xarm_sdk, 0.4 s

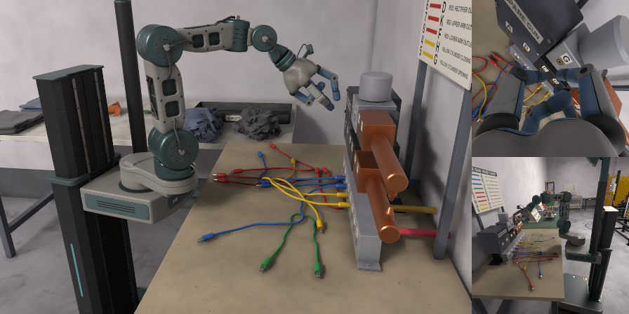R 582 187 297, 66 25 -71, 35 -94 -1, 25, tips 0 -22 158, 28 0 157, 0 22 157, 23 0 98. Base. Camera 758 -962 601, -35 86 -38, 93 36 -2
arm.set_servo_cartesian([582.0, 187.2, 296.7, -178.9, -45.0, 19.4])
arm.set_gripper_position(135)
arm.move_thumb(0.0, -22.5, 157.7)
arm.move_index(28.2, 0.0, 157.2)
arm.move_middle(0.0, 21.9, 157.3)
arm.move_ring(23.4, 0.0, 98.3)
base.move(0.0, 0.0, 0.0)

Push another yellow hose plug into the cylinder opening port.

arm.set_servo_cartesian([568.7, 126.3, 252.4, -179.1, -31.7, 17.0])
arm.set_gripper_position(137)
arm.move_thumb(0.0, -23.0, 157.4)
arm.move_index(28.0, 0.0, 157.2)
arm.move_middle(0.0, 21.9, 157.0)
arm.move_ring(23.5, 0.0, 99.0)
base.move(-0.1, 0.0, 0.0)
